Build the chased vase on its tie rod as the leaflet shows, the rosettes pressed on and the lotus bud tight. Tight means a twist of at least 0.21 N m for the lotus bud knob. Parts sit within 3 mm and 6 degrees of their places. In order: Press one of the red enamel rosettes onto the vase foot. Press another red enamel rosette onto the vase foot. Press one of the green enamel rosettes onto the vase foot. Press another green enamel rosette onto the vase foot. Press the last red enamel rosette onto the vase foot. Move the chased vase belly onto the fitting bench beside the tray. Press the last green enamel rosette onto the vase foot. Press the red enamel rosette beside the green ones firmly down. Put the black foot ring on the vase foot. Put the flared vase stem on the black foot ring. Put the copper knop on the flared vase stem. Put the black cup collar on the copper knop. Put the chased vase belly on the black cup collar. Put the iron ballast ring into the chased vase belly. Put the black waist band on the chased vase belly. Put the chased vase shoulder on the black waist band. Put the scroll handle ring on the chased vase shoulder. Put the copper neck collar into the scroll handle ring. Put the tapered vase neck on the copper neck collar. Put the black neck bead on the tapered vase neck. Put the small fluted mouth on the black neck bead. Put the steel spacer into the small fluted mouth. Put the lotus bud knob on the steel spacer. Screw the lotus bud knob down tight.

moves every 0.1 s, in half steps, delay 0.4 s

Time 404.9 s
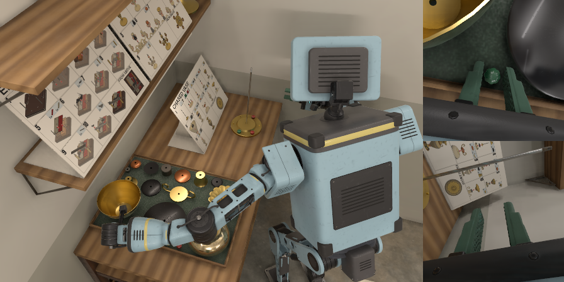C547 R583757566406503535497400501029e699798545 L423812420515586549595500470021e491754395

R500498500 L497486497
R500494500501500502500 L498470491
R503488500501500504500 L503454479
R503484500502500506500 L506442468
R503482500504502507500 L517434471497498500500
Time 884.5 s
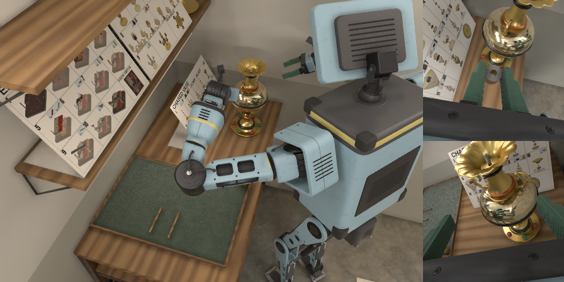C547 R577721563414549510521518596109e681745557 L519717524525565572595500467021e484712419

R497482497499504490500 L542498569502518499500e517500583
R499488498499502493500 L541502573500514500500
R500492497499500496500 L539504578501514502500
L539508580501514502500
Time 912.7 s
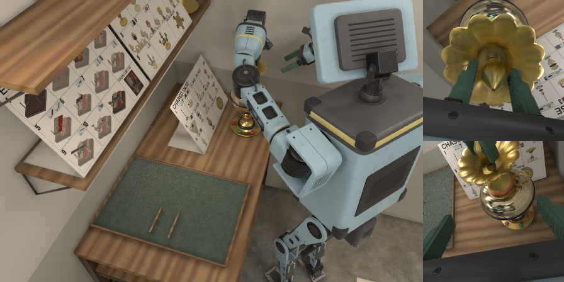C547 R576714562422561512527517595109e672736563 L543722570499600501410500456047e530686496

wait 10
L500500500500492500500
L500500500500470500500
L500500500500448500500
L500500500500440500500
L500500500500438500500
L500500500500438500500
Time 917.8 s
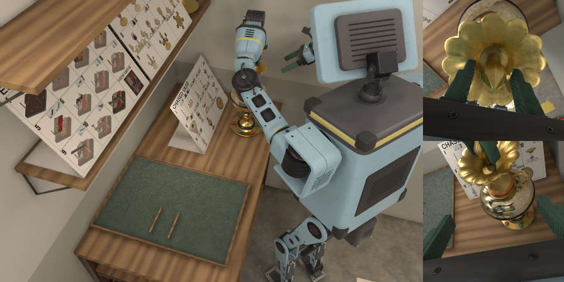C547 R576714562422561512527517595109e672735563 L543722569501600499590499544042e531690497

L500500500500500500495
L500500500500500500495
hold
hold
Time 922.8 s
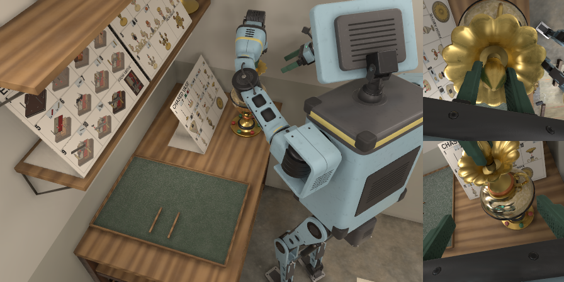C547 R575714562422561512527517595109e672735563 L542722569499600499564499423030e532690497

L500500500500580500500
L500500500500580500500
L500500500500580500500
L500500500502580499500
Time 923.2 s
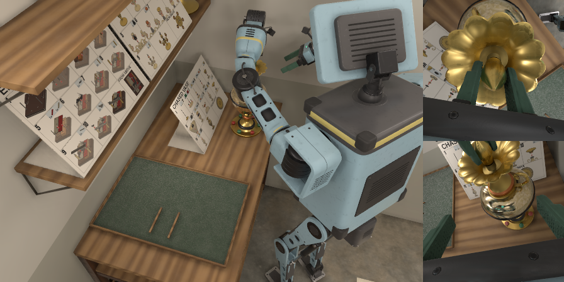C547 R575714562422561512527517595109e672735563 L542722570499600499509499400030e531690497

L500500500502580499500
L500500500500578500500
L500500500500580500500
L500500500500580500500
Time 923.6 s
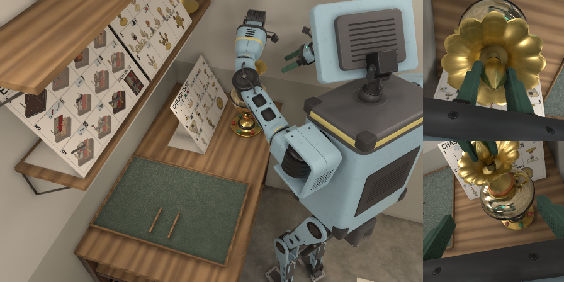C547 R575714562422561512527517595109e672735563 L542722570498600500451500413030e531690497

L500500500500556500500
L500500500500524500500
hold
hold
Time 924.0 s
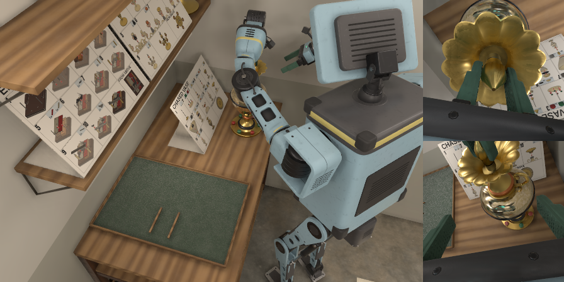C547 R576714562422561512527517595109e672735563 L543722570499600501410500456030e531690497

L500500500500500500516
hold
hold
hold
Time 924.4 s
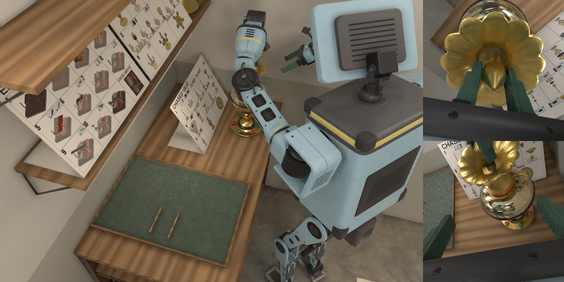C547 R576714562422561512527517595109e672735563 L543722570499600501404500473030e531690497

hold
hold
hold
hold
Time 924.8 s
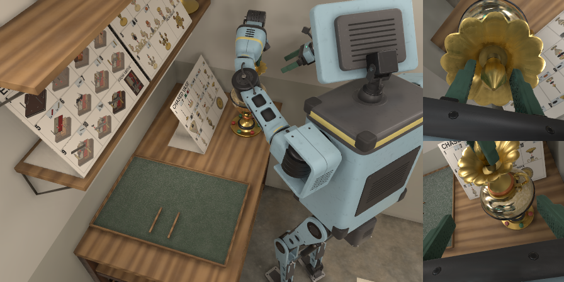C547 R576714562422561512527517595109e672736563 L543722570499600501404500473046e531690497

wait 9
L500500500500492500500
L500500500500470500500
L500500500500448500500
L500500500500440500500
L502500499500438500500
L502500499500438500500
L500500500500440500500
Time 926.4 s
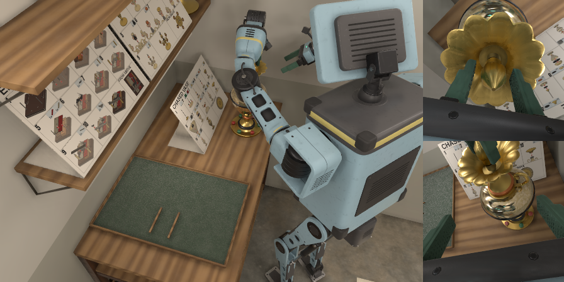C547 R576714562422561512527517595109e672735563 L543722570499600501412500453046e531690497

L500500500500440500500
L500500500500438500500
L500500500500438500500
L500502500500438500500
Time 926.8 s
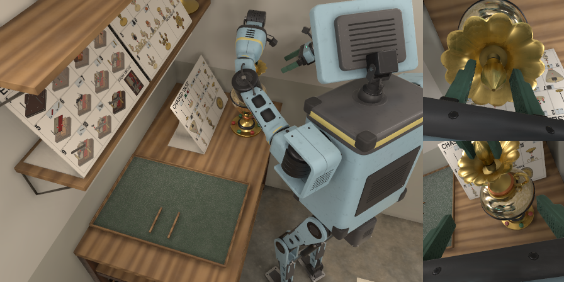C547 R576714562422561512527517595109e672736563 L543722570499600501437500422046e531691497

L502500499500440500500
L502500499500440500500
L500500500500438500500
L500500500500438500500
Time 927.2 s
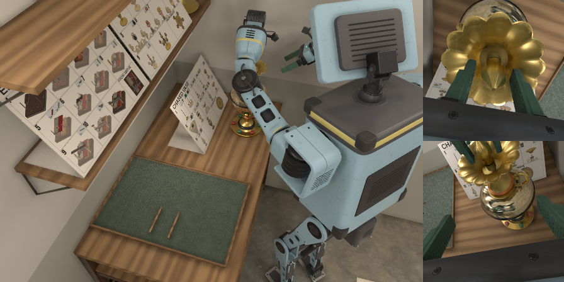C547 R576714562422561512527517595109e672735563 L542722570498600500485500401046e532692498

L500500500500438500500
L500500500500440500500
L500500500499440498500
L498500501499440498500
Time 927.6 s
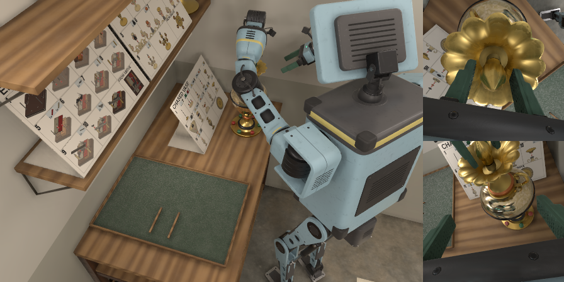C547 R576714562422561512527517595109e672736563 L542722570499600499531500405046e532693498

L498500501500438500500
L500500500500438500500
L500500500500440500500
L500500500500440500500
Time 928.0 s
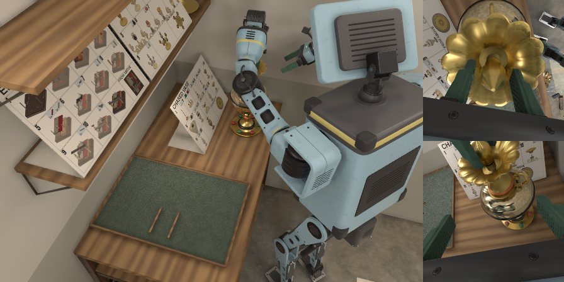C547 R576714562422561512527517595109e672735563 L542722570500600498570499429046e533694498

L502500499500438500500
L502500499500438500500
L501500502500438500500
L501500502500440500500
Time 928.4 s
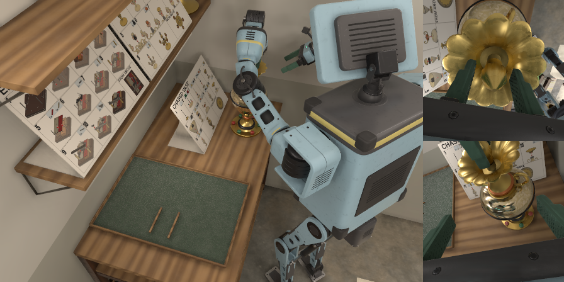C547 R576714562422561512527517595109e672735563 L542722569500600499595499468046e533695499

L500502500500448500500
L500500500500470500500
L500500500500490500500
L500500500
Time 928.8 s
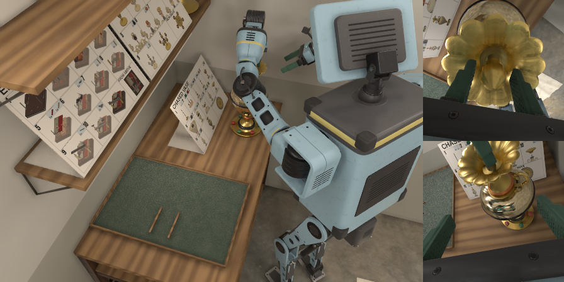C547 R576714562422561512527517595109e672735563 L543722569501600499599499514046e534696499

hold
L497500500
hold
hold
